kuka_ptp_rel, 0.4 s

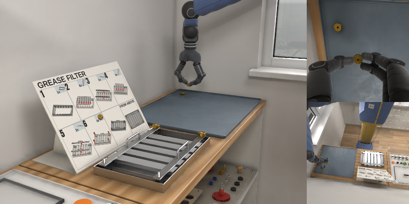R joints 100 49 -124 78 -66 11 -63, 847 -530 92, 1 -1 -100, -100 -6 0, 15, tips 0 -21 159, 15 17 161, -15 17 160. Torso joints 845. Base. Camera 56 973 488, 54 -80 -28, -83 -56 -1

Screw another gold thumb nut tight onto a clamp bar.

PTP_REL {A1 0.70, A2 -2.36, A3 0.36, A4 7.67, A5 0.46, A6 -2.63, A7 -7.52}
GRIP(0.3)
